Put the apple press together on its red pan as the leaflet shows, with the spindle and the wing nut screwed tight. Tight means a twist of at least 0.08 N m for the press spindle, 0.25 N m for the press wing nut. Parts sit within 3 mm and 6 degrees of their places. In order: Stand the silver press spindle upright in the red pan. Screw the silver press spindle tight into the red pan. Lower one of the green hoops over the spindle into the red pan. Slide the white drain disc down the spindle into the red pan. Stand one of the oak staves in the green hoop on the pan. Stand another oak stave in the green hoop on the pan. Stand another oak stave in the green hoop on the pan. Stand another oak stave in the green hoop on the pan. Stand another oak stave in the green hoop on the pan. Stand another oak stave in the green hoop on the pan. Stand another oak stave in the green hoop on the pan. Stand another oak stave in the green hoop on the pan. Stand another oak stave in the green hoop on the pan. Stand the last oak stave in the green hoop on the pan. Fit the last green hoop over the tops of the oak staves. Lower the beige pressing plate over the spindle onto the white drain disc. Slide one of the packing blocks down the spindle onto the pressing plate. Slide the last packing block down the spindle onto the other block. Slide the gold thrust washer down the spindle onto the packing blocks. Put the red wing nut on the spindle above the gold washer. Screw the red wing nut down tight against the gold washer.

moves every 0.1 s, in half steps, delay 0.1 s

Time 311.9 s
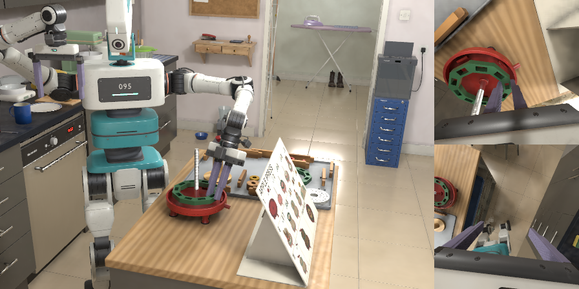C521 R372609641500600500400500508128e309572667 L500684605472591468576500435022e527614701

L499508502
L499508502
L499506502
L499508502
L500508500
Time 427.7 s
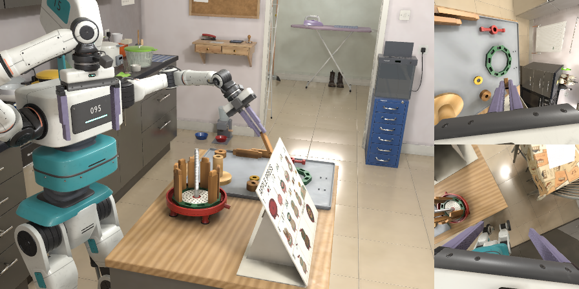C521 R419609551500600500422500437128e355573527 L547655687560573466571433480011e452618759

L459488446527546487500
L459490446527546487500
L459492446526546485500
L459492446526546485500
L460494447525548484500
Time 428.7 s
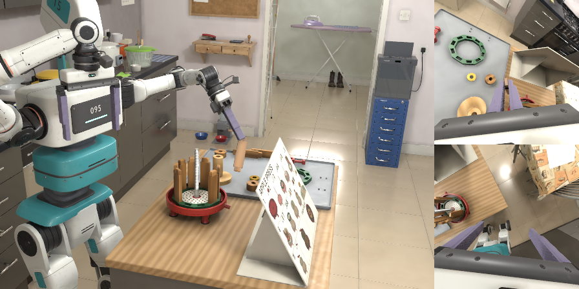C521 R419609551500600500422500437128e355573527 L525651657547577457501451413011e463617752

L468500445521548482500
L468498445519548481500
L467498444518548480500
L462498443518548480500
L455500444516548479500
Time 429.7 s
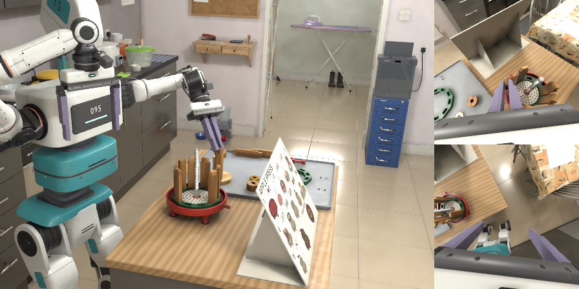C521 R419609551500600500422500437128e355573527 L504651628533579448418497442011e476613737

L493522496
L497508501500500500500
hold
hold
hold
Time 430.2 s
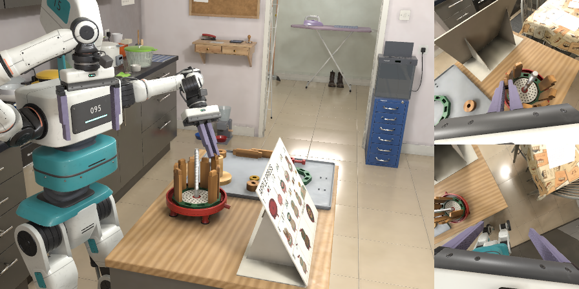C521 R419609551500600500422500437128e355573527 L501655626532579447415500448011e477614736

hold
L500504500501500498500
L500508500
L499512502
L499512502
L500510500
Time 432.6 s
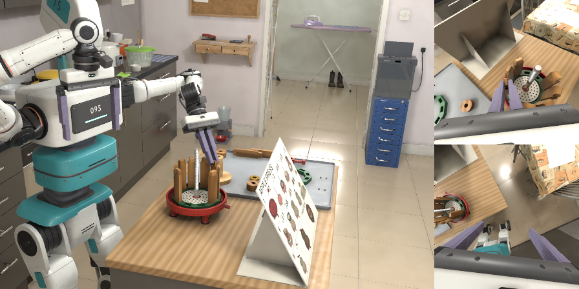C521 R419609551500600500422500437128e355573527 L501661626532579447415500448011e477616737

hold
hold
hold
L498492504
L496474507502500501500
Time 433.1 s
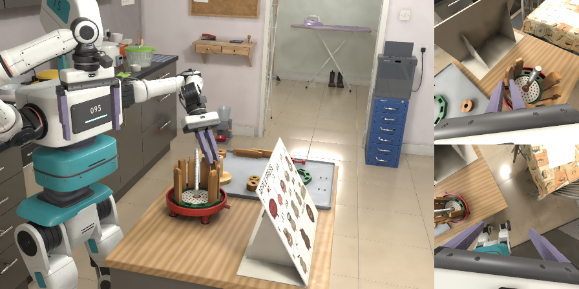C521 R419609551500600500422500437128e355573527 L501661626532579447415500448018e477616737

L503458515500492504500
L516458529493476512500
L529470543488462518500
L536488551486456522500
L539500555485452524500
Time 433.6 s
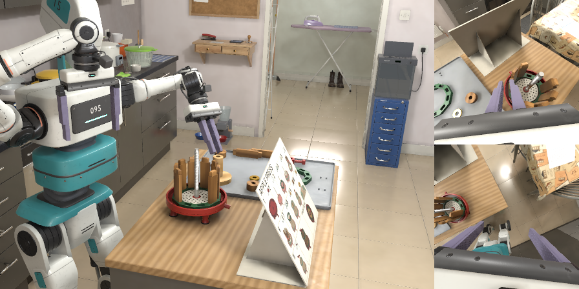C521 R419609551500600500422500437128e355573527 L504653633534579449424491435018e474614740

L540506558485450524500
L539508559483450523500
L538510561481450522500
L535510562481450522500
L533510565481450522500
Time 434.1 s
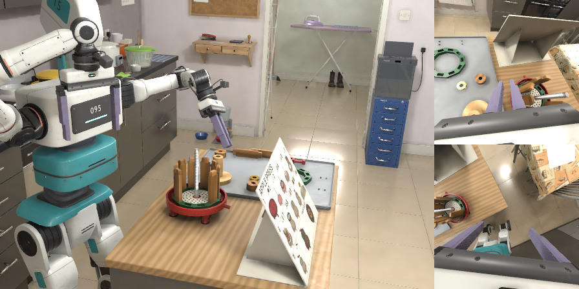C521 R419609551500600500422500437128e355573527 L514654648540579454466466412018e465617750

L532510567480450521504
L529512568481450519500
L526514571481450519500
L523514571479450518500
L521514570477452517500
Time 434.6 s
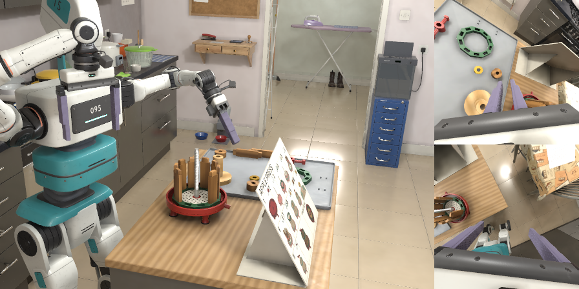C521 R419609551500600500422500437128e355573527 L522657667545579459516447417022e454618758

L517518570477452517500e455510526
Re502504501 L512518570477450517500e454512523
L508518570477450517500
L506518569475452516500
L503520567474452515500
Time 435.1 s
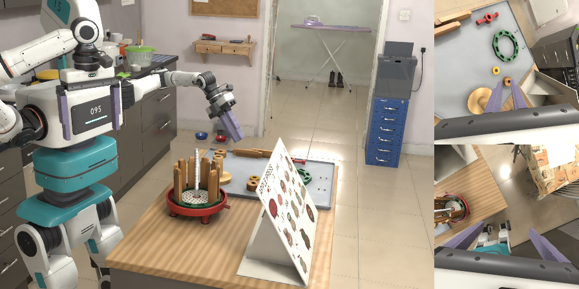C521 R419609551500600500422500437128e355573527 L526661686551578464559438448022e441620765

L500520564475452514500
Re501500498 L496522562475452514500e452510513
L495522561473452513500
L496522559473452513500
L492526557472452514500
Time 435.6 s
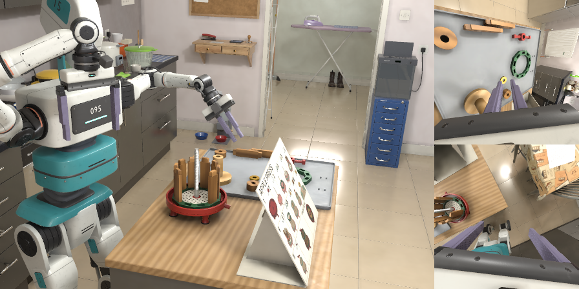C521 R419609551500600500422500437128e355573527 L526667704556576468580440497022e427622769

L491526554471452512500e454510505
L492526553469452511500e458512502
L490526552469452511500e458508502
L491528550469454511500e461508502
L496528550470454509500e466514500
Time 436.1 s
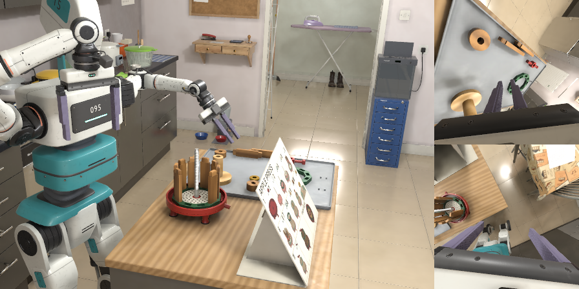C521 R419610551500600500422500437128e355573527 L524674719561575473575456549022e415623770

L499528552468454508500e471512498
L503530554466454509500e474518497
L506530556466454509500
L509530555468456508500
L509528550472462505500
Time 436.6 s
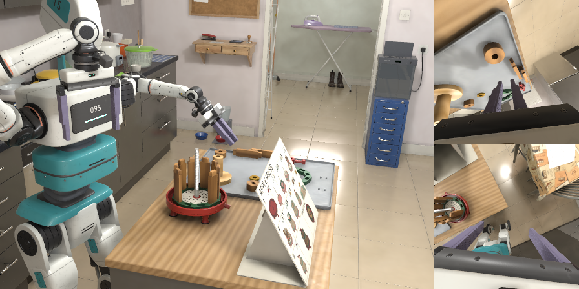C521 R419609551500600500422500437128e355573527 L524682733566572478548483586022e407628769

L509520539478472502500
L506512526487482502500
L503506511495492502500
hold
hold
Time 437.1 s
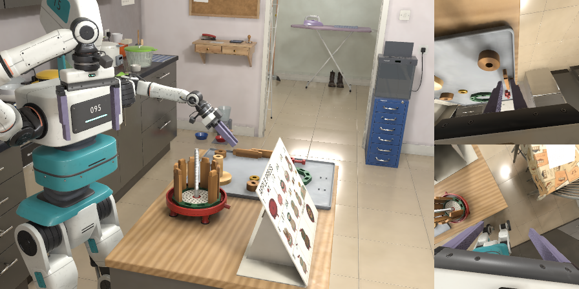C521 R419609551500600500422500437128e355573527 L525687742568571481527500596022e406630769

hold
hold
L498518499
L498538499e503510499
L497544501e501516498
L498538499500500500478
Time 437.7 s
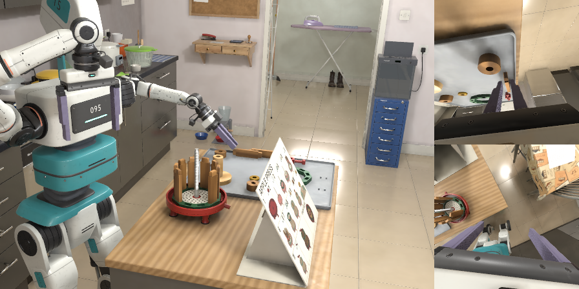C521 R419610551500600500422500437128e355573527 L525692742568571481527500596022e407632769

L498522499
hold
L500500500
hold
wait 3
L500478500
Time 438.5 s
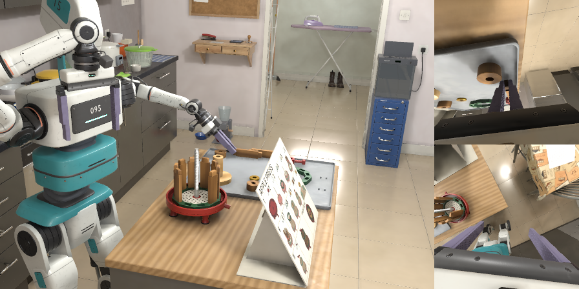C521 R419609551500600500422500437128e355573527 L525696742568571481527500596011e407632769

L502452496
L506430480504506500500
L513414464507514499500e514486503
L519406444509522500500e535488503
L523404428512528499500e551486502
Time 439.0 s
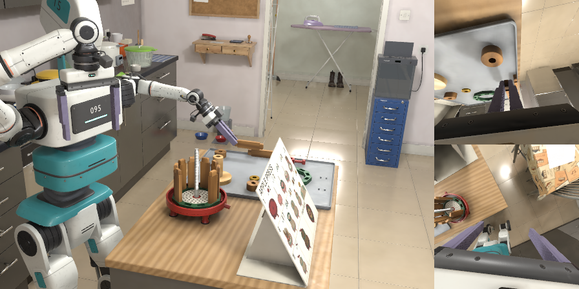C521 R419609551500600500422500437128e355573527 L526682738567571480532497595011e408629769

L523406419514530499500e564484500
L521406414515532497500e570484497
L517410409515534497500e577484491
L514416406516536495500e583482485
L512420402519538494500e588480479
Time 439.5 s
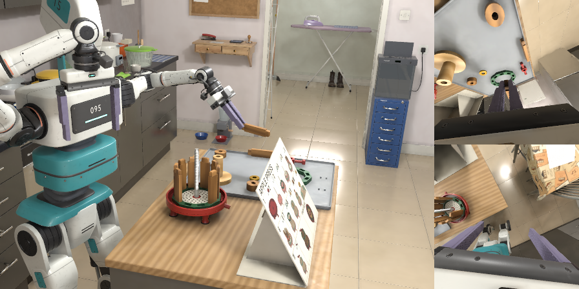C521 R419610551500600500422500437128e355573527 L532656716561574471557485581011e426624769

L508424400519538494500e593480470
L504428395520540493500
L500432391523544492500
L493440387526546489500
L486448386525546488500
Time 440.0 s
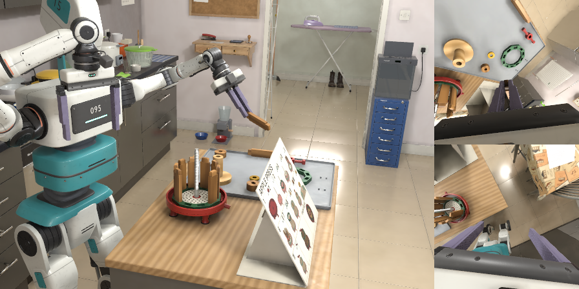C521 R419609551500600500422500437128e355573527 L534636688552577464581468549011e452618760

L481456388525546486500
L477462390528548486500e570466429
L473470395528548486500e559460427
L468476399526546485500
L462480402527546483500
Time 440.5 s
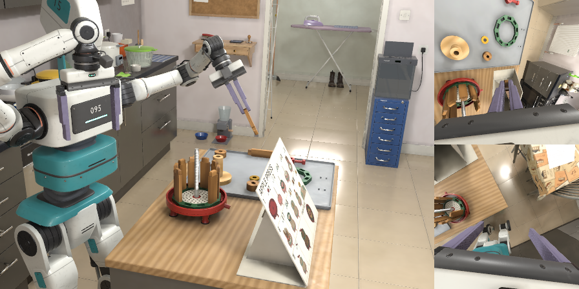C521 R419610551500600500422500437128e355573527 L528624655545582464586450494011e475607737

L460484406528546481500
L456488408528546481500
L453492414528544481500
L450494419527544480500
L449498422527544478500e512466431
